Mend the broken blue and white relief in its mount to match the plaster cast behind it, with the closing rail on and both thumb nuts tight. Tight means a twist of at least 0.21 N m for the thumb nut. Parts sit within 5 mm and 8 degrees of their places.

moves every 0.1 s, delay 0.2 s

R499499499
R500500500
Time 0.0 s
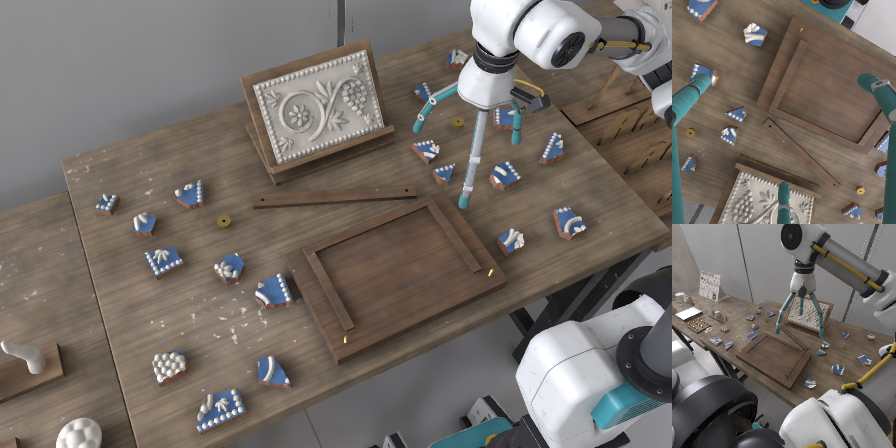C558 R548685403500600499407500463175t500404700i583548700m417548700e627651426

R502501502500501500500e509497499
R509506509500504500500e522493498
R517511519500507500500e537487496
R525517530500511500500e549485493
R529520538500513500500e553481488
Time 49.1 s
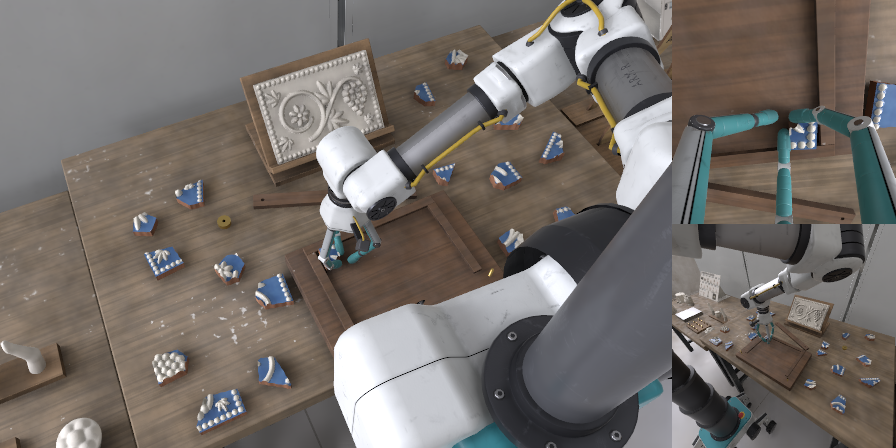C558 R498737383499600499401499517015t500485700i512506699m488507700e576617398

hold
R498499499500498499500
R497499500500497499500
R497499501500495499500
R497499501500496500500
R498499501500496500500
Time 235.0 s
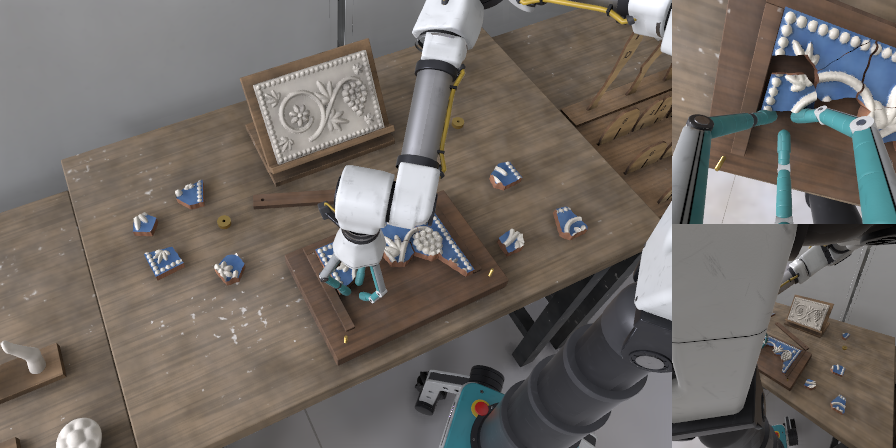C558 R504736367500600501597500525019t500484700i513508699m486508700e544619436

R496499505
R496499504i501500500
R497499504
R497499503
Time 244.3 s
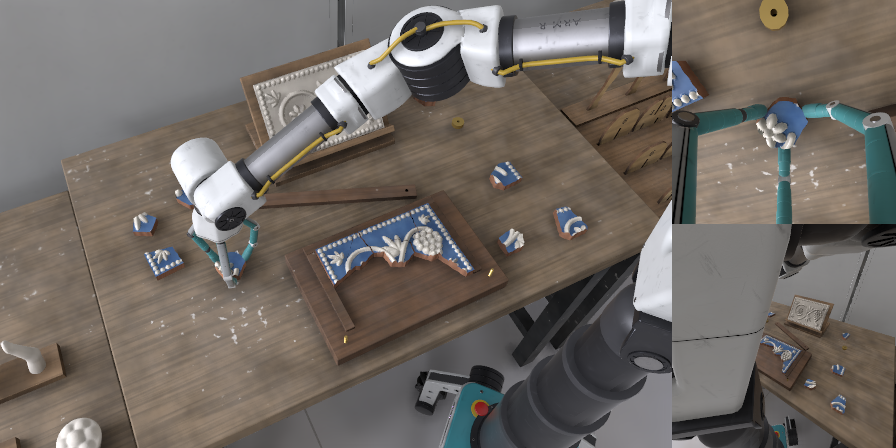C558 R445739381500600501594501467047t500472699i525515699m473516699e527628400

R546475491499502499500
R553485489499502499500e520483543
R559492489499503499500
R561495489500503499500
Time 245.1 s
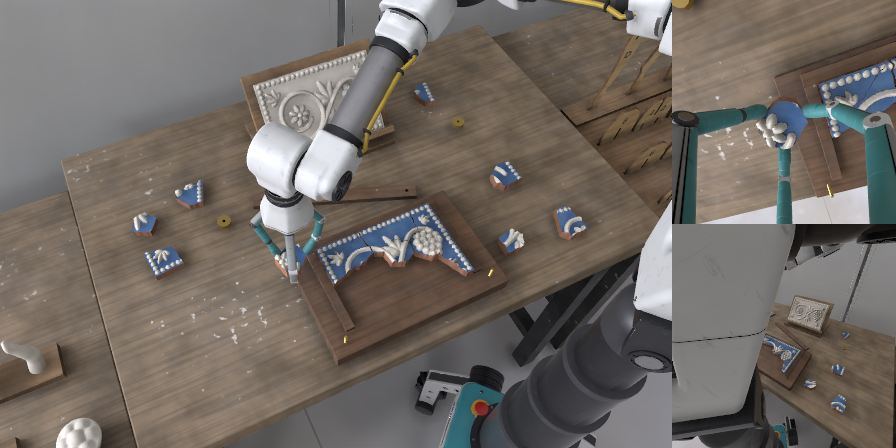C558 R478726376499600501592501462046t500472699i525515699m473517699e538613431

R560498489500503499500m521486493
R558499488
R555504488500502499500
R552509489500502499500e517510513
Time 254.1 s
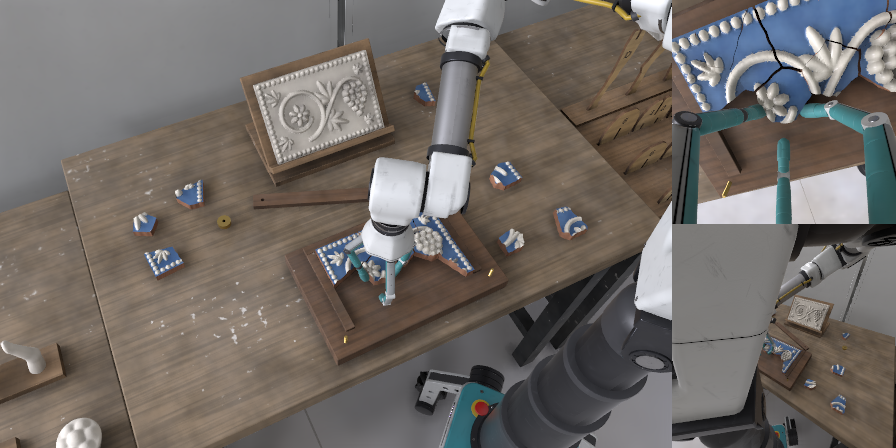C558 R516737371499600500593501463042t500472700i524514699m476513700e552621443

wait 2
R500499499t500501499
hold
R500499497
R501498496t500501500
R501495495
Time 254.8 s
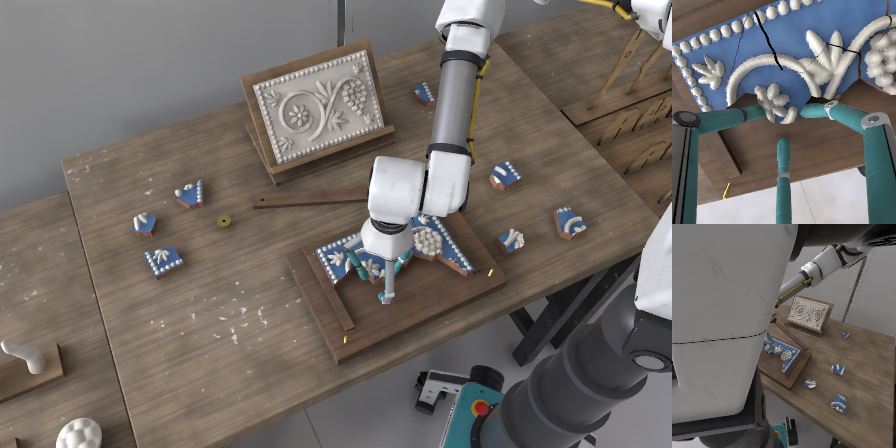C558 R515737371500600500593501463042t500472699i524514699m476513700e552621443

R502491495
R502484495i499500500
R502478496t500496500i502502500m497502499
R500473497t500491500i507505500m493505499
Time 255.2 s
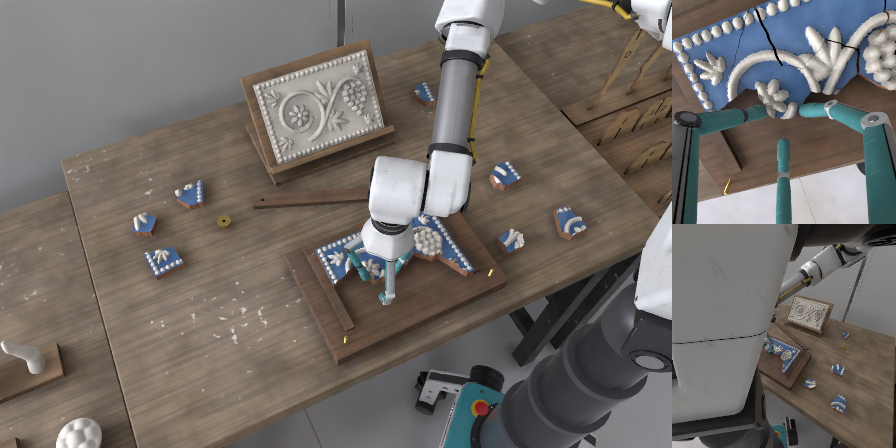C558 R516735370499600500593501463041t500473699i524513699m476513700e552620443

R500471498t500497500i502502500m498501499
R500473499t500495500i505503500m495503500
R501478499t500492500i507504500m493504500
R501486499t500485500i513507500m487507500
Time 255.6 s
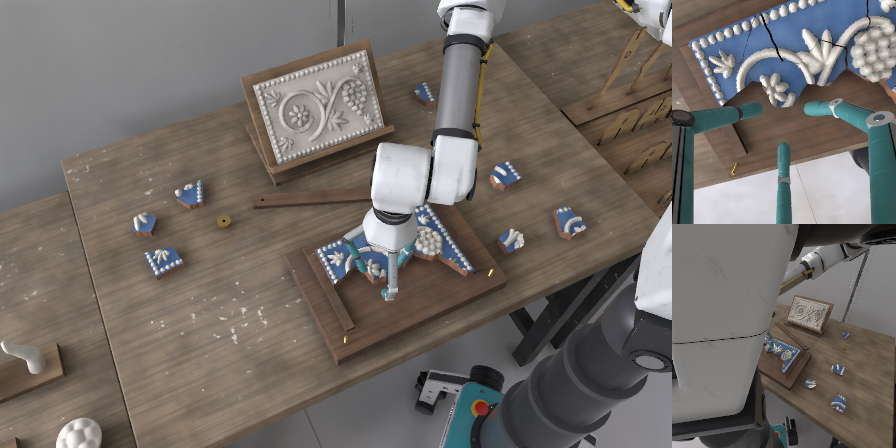C558 R516726370499600500593501463052t500467699i528516699m472516699e552616445

Rt500487500i512507500m489507500
hold
Ri503502500
hold
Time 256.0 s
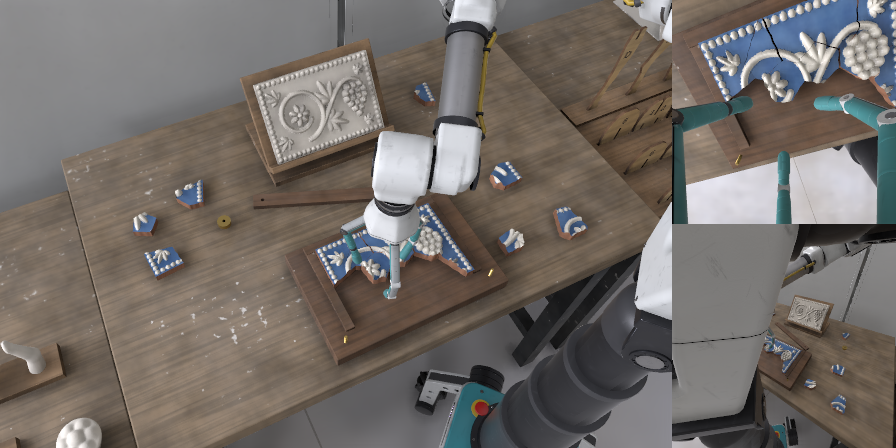C558 R516722370499600500593501463082t500452699i541523699m459524699e552612446

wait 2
R501499499
B501501499
R502499500
R502500500501499500500 B501502499
R502499500 B501503499
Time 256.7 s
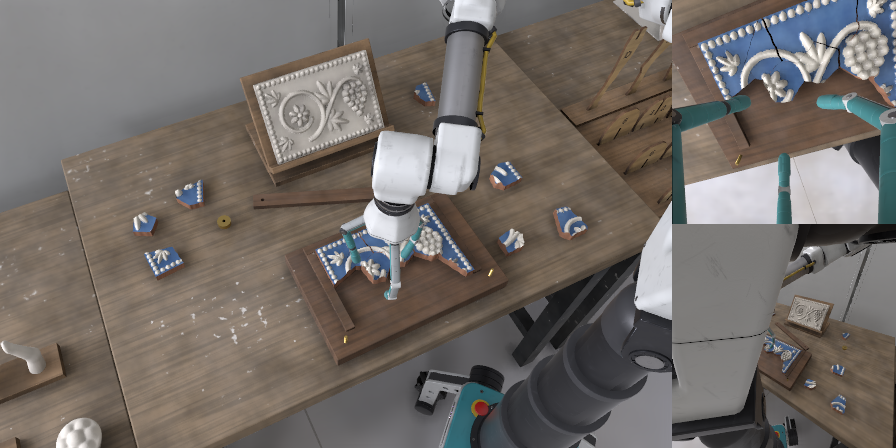C558 R516722370499600500593501463085t500451699i542524699m458525699e552612446

R503499500 B501504499
R503499500 B501504499
R503499501 B502504498
R504499501 B502504498
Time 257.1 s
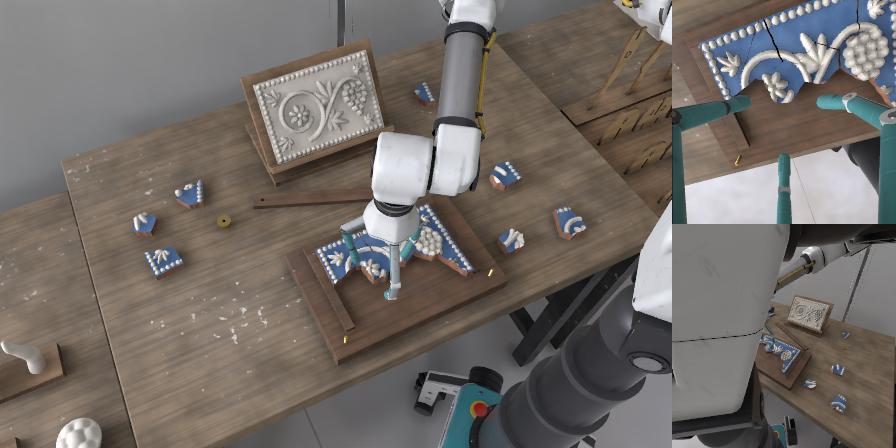C558 R516722370499600501593501464085t500451699i542524699m458525699e552612445

R504499502 B502504498
R505499502500499500500e505496504 B502505498
R505499502 B503506497
R505499502 B503506497
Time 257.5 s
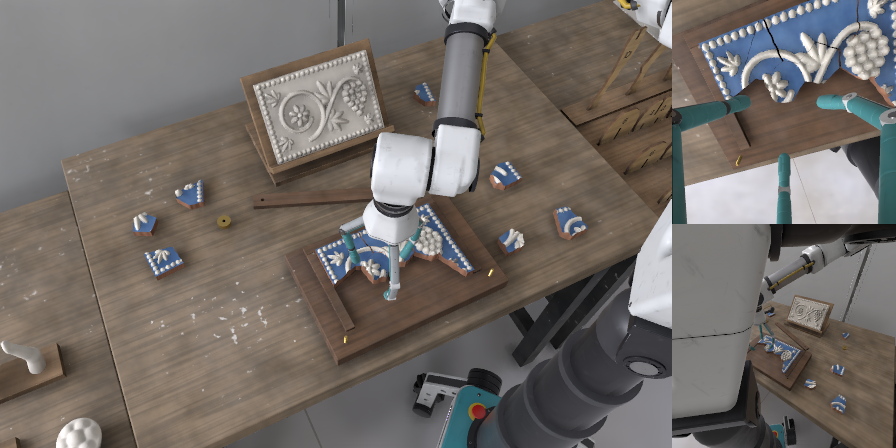C558 R516722370500600501593501463085t500451699i542524699m458525699e552612445

R505500502500499500500 B503506497
R506499503 B503507497
R506499503 B503508497
R506499503500499500500 B503508496
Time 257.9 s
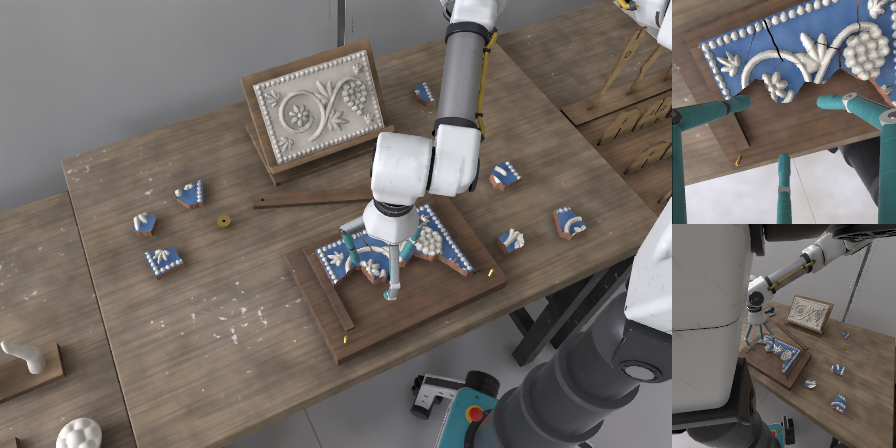C558 R516722370499600501593501464085t500451699i542524699m458525699e552611444

R506499503 B503508496
R507499504 B504509496
R507499504500499500500 B504509496
R507499504 B504509496
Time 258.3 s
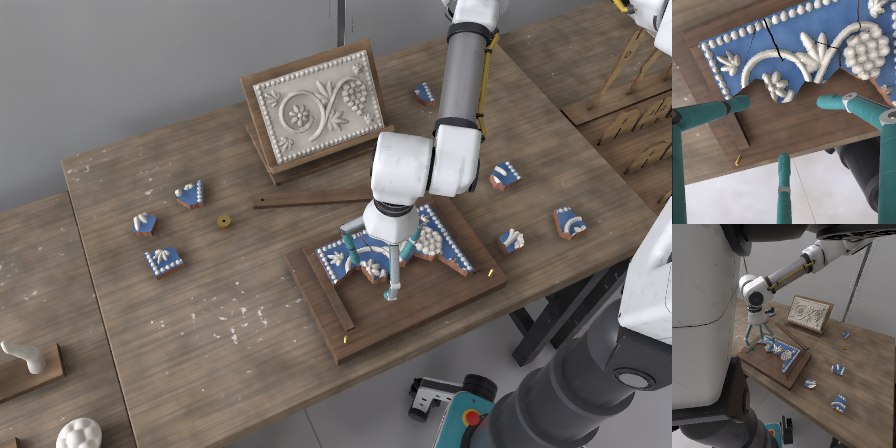C558 R516722370499600501593501464085t500451699i542524699m458525699e553611444

R508499504 B504510496
R509499505500499500500 B504511495
R509499505 B504511495
R508499504 B505511495
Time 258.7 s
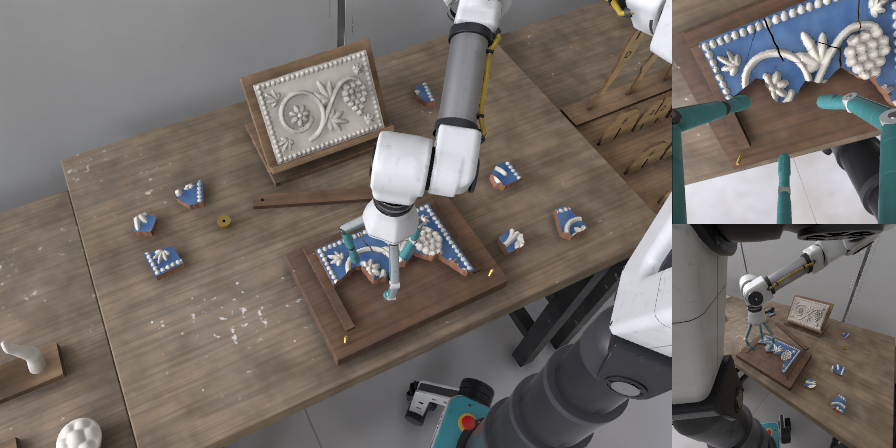C558 R516722370499600500593501463085t500451699i542524699m458525699e554611443

R509499505501499500500 B505511495
R508499506501498500500 B505511495
R509499506 B505512494
R510499506 B506512494
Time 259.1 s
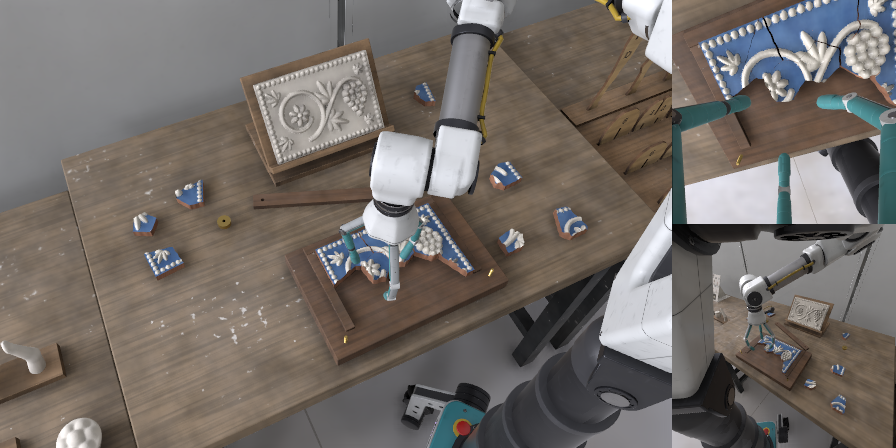C558 R516722370500600501593501463085t500451699i542524699m458525699e555610442

R510500506500499499500 B505513494
R510499506 B505513494
R510499506500498500500 B506514494
R511499506 B506514494
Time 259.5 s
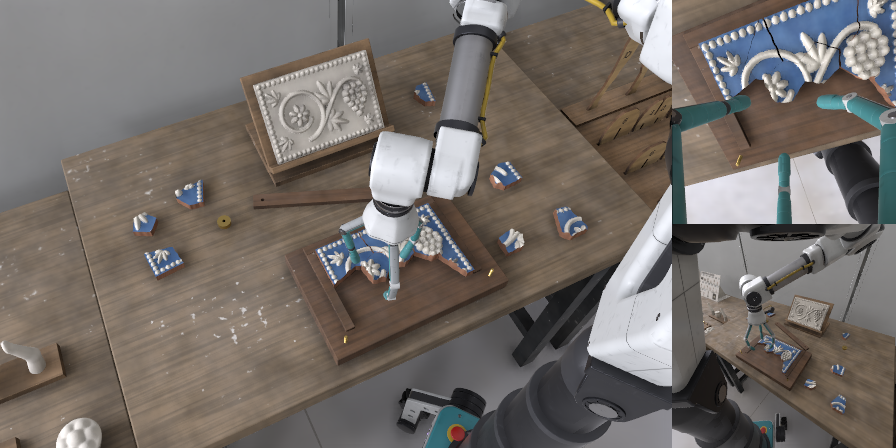C558 R516722370500600501593500463085t500451699i542524699m458525699e556610441

R511499507500498500500 B506514494
R511499507 B506514494
R512499507500498500500 B506514494
R511500507 B506514493
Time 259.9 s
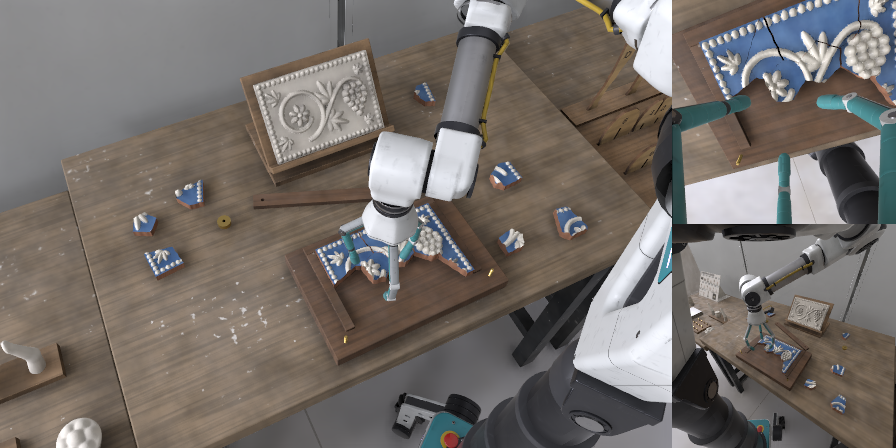C558 R516722370500600501593500463085t500451699i542524699m458525699e558610439

R512499507500498500500 B507515493
R512499507 B507515493
R511499507500498500500 B506516493
R512499507 B506516493
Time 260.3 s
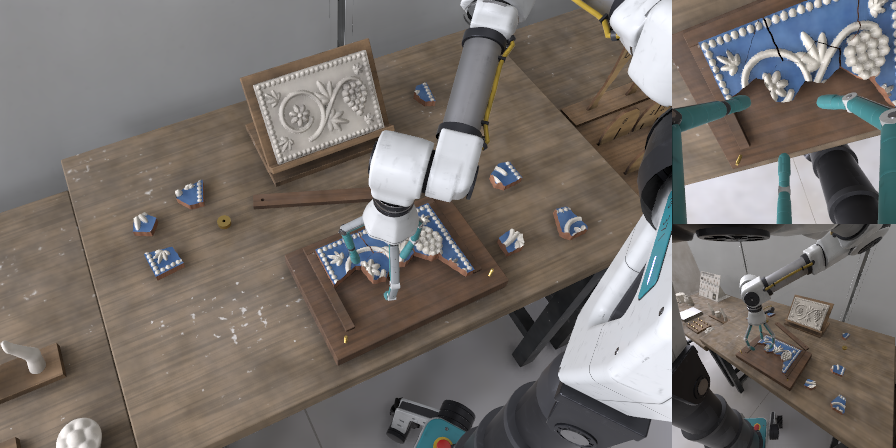C558 R516722370500600500593500464085t500451699i542524699m458525699e561609438

R513499508500498500500 B507516493
R512499508 B507516493
R512499508500498500500 B507516492
R513499508 B507516492
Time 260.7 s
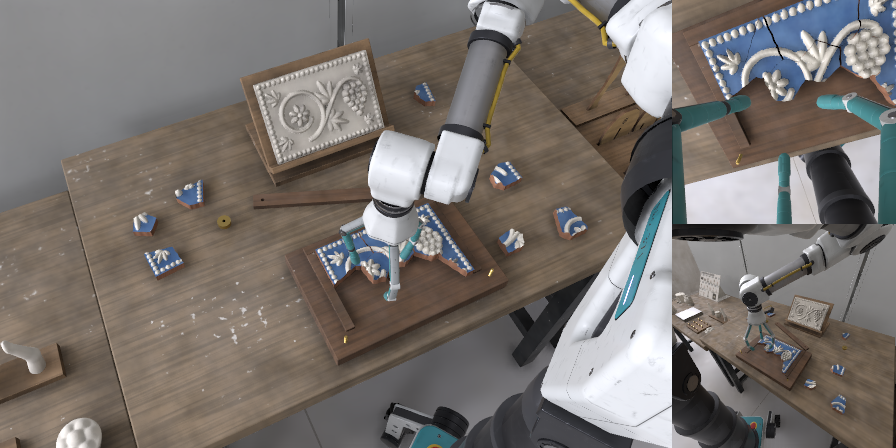C558 R516722369500600500593500464085t500451699i542524699m458525699e564608435

R513499508501498500500 B507516493
R513499509 B507517493
R512499508501498500500 B507517492
R513499508500498500500 B508517492
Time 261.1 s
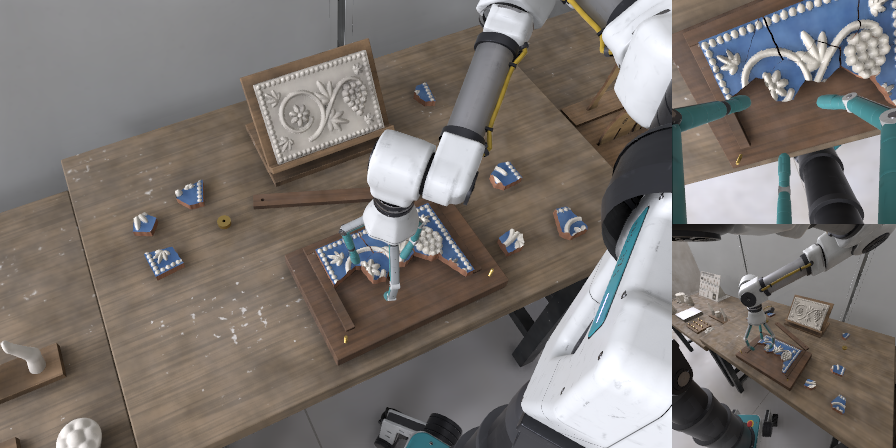C558 R516722370500600500593501463085t500451699i542524699m458525699e567608432

R513499508500498500500 B508517492
R513499509500498500500 B507517492
R513499509 B507517492
R513499508500498500500 B507517493
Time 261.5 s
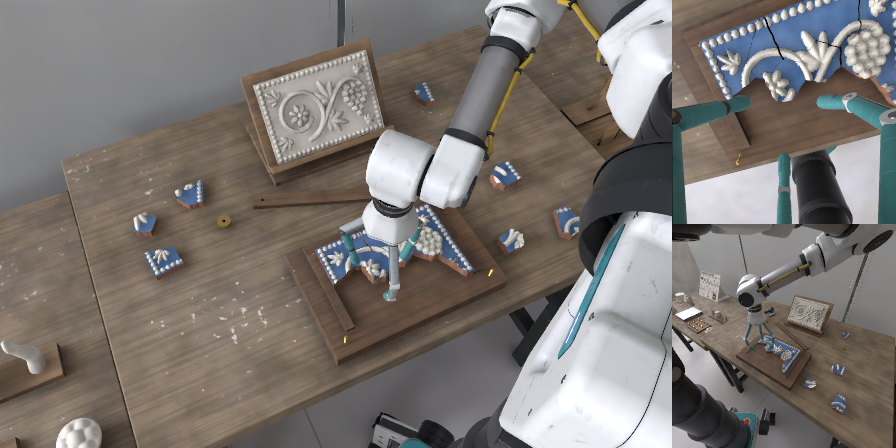C558 R516722370500600500593500463085t500451699i542524699m458525699e570607429

R513499509e521494501 B508517493
R512499508500498500500 B508517492
R513499508500498500500 B508518492
R513498508 B507518492
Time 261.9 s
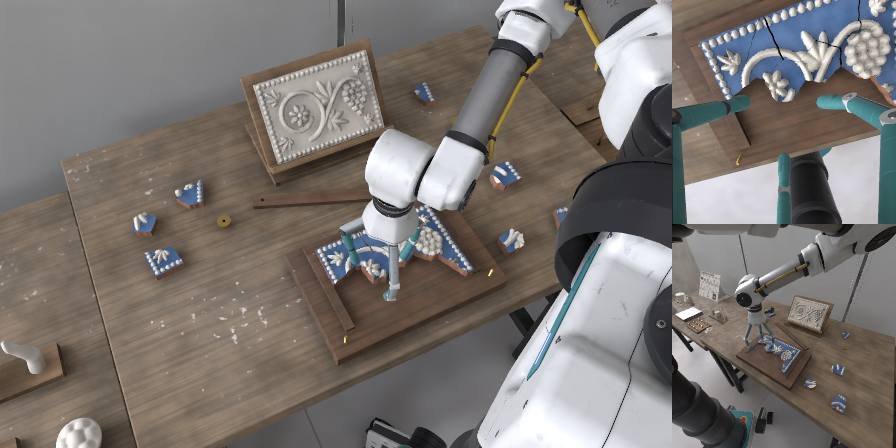C558 R515722370499600500593501463085t500451699i542524699m458525699e574605424

R514499508501498499500 B507517492
R513499508501498500500 B507517492
R513499509 B508517492
R513499509500498500500 B508518492
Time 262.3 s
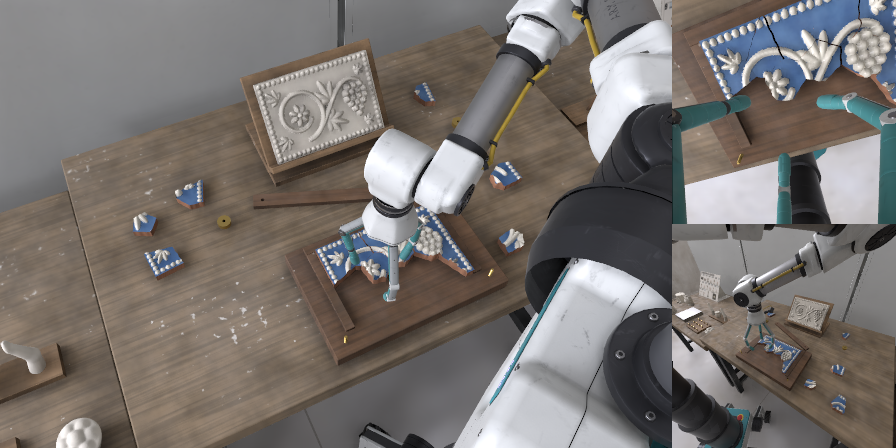C558 R516722369500600501593500463085t500451699i542524699m458525699e577604419

R513499509 B508517492
R513499509500498500500e523495494 B507517492
R513499508500498500500 B507517492
R514499508500498500500 B507517492
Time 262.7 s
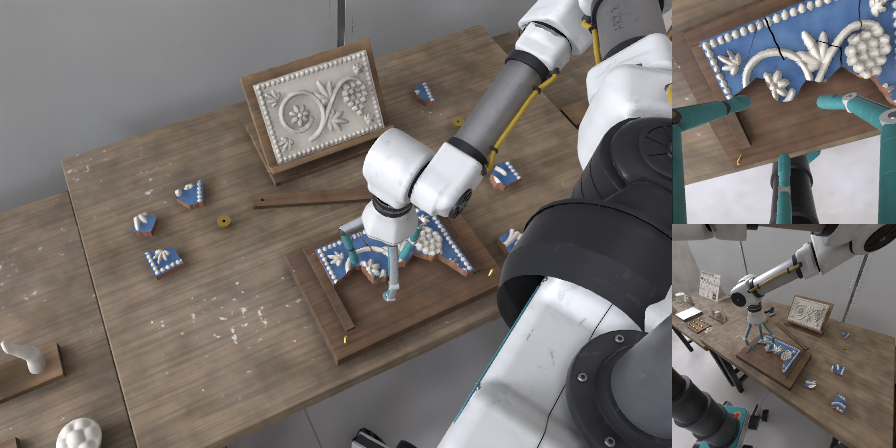C558 R515722370500600500593500463085t500451699i542524699m458525699e581604413

R513500508 B507517493
R512499508501498500500 B507517493
R513499508 B507517492
R512499508500498500500 B507517492
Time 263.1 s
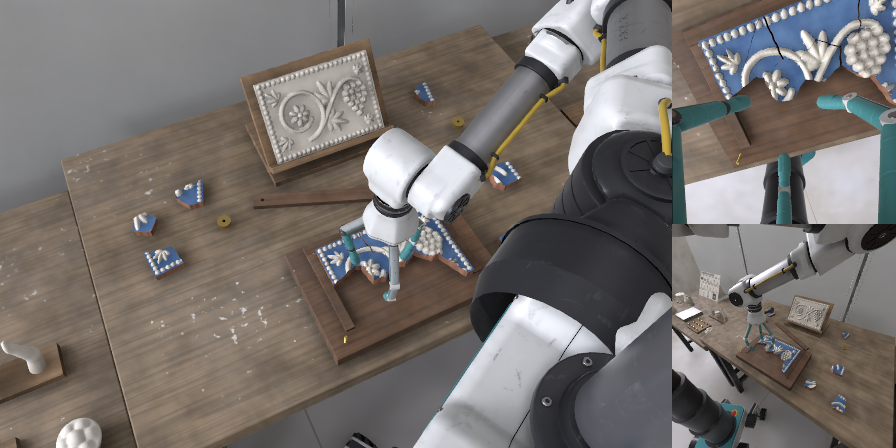C558 R516722369500600500593500463085t500451699i542524699m458525699e585602406

R513499508500498500500 B507517493
R512499508 B507516493
R512499508500498499500 B507516492
R512499508 B507516492
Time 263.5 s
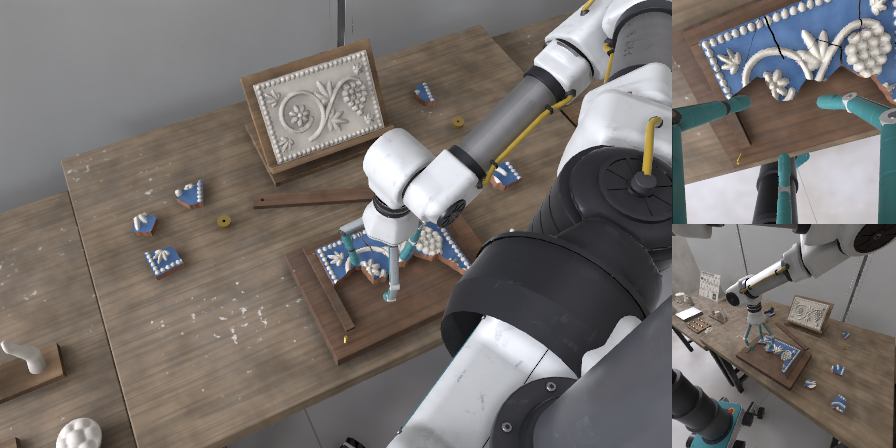C558 R515722369499600500593501463085t500451699i542524699m458525699e588602398

R512499508500498500500 B507516493
R511499507501498500500e519498489 B507515493
R512499508 B507515493
R512499508501499500500 B507515493
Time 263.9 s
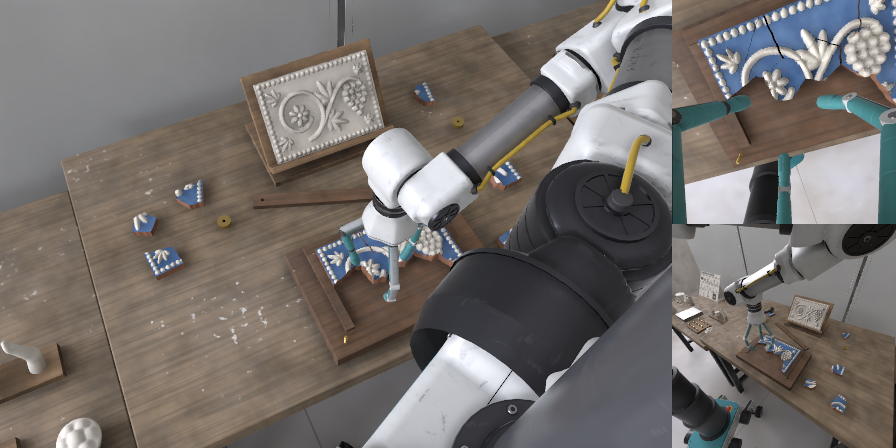C558 R516722369500600500593500463085t500451699i542524699m458525699e591602390

R512500508500499500500 B506515493
R511499506500498500500 B506515494
R511499506 B506515494
R510499506500498500500 B506514494
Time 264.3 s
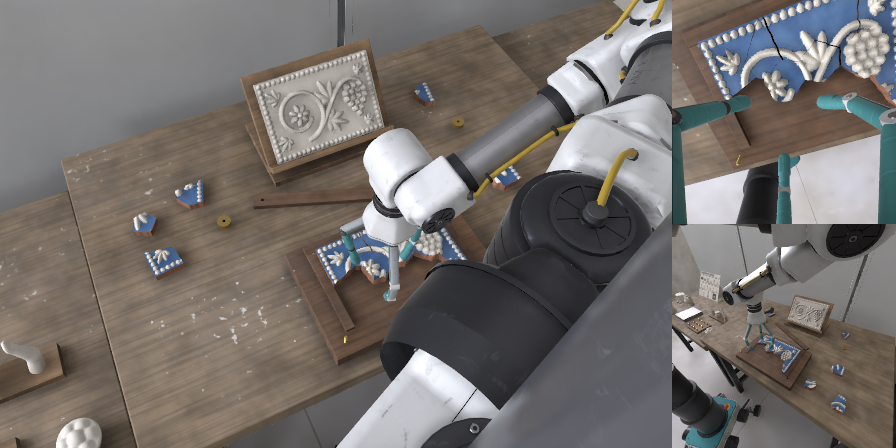C558 R516722370500600500593500463085t500451699i542524699m458525699e593602383

R510499507 B506514493
R510499507500498500500 B506514494
R510499507 B506513494
R509499506 B506513494
